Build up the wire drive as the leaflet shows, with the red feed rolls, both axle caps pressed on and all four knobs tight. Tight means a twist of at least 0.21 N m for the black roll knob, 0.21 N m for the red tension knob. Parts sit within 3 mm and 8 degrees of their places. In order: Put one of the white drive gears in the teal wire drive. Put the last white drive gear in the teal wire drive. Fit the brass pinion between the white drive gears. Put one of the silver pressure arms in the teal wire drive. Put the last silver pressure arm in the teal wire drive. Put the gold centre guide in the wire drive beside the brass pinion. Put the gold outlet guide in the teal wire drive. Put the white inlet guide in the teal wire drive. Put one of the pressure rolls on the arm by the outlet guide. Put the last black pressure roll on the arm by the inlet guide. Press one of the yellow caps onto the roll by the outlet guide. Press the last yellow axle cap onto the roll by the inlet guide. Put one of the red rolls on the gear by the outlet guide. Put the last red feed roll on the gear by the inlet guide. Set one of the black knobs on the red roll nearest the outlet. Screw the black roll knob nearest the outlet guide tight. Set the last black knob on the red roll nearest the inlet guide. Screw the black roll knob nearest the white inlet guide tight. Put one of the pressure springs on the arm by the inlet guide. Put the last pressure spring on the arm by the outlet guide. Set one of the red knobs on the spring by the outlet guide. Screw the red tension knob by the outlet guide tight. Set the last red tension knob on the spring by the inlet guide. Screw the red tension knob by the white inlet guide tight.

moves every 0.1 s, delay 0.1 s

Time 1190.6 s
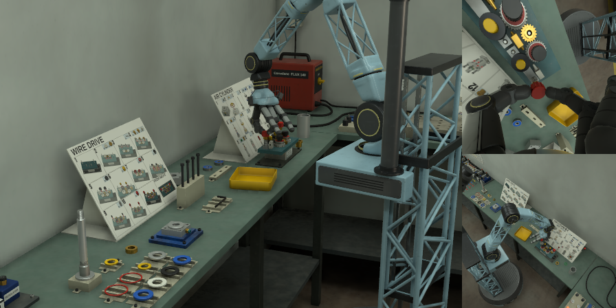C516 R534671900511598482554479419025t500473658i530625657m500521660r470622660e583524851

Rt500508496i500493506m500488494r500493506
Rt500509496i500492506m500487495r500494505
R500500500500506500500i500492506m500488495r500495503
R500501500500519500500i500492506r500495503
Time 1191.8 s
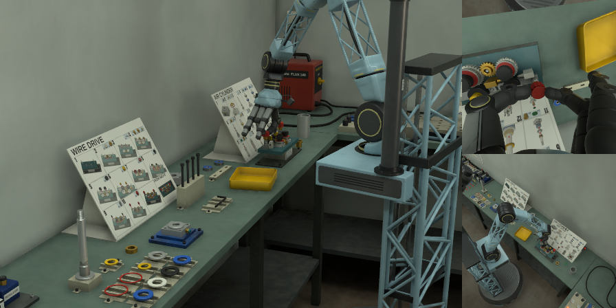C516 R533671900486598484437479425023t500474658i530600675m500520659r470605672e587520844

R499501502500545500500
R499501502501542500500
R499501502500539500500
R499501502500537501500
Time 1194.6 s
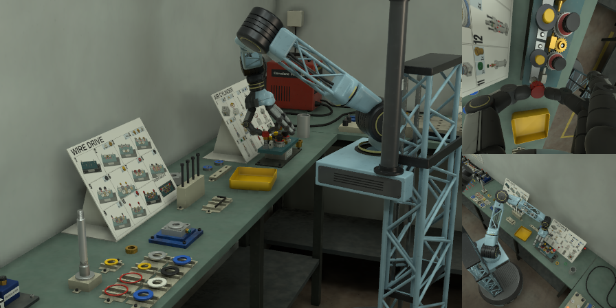C516 R534671901520598492590479462023t500473658i530600675m500519659r470606672e521563799

R500497501499500500500m500501500
R499494501500475500500t500498500e509489493
R499492501500458500500m500501500e516479487
R499492500500451500500t500496500i500507496m500505500r500506496e523471486
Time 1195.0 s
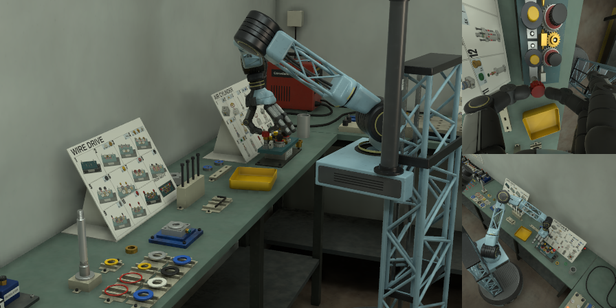C516 R534670901520598492591479465025t500472658i530600675m500520659r470605672e522561798

R499495500500449500500t500497500i500514491m500506501r500512491e528467488
R500499499500448500500t500499500i500514491m500506501r500509494e532466491
R500500499501449500500i500513491r500512490
R501500499501450500500i500513490r500510492
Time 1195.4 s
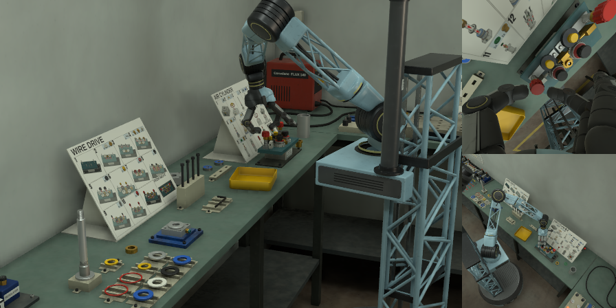C516 R534668901520598507590479538033t500469658i530610668m500525659r470611668e534548794

R501499499501451500500i500510492r500510491
R501499499501452500500i500507494
R501500499500454500500
R501500500500456500500r500502498
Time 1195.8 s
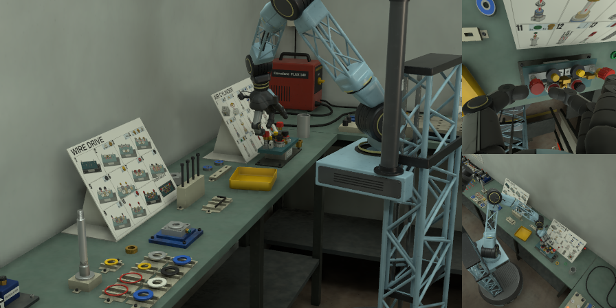C516 R533668901507598520531478593034t500470658i530624658m500527660r470623658e557528801

R501499501500458500500
R501499500500462501500
R501499500500466501500
R501500500500469501500
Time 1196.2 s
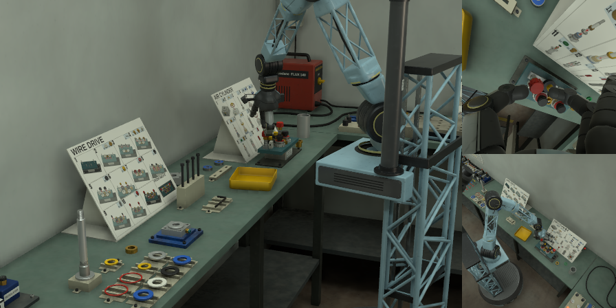C516 R533668901494598521471478593034t500470658i530624658m500527660r470624657e575519813

R500500500500470500500
R501500500500470500500
R501500500499469501500e517496518
R501500501499469501500
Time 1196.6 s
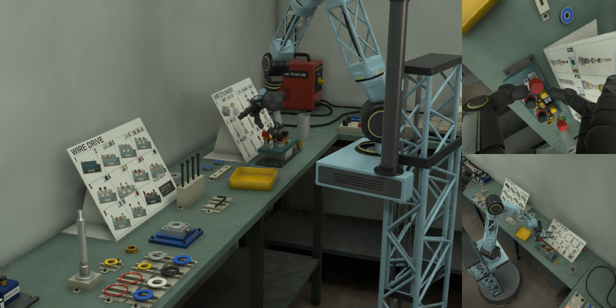C516 R533668901487598517436478574034t500470658i530624658m500527660r470624657e582516820

R500500500500469500500
R501499500500468500500
R501499501499467500500
R500500501499466500500
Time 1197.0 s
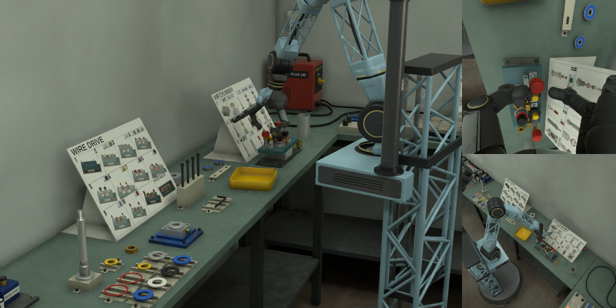C516 R533668901480598509409478535034t500470658i530624658m500527660r470624657e588516827

R500501501499465500500
R501500500499465500500
R500500501500462500500
R500500501500459500500
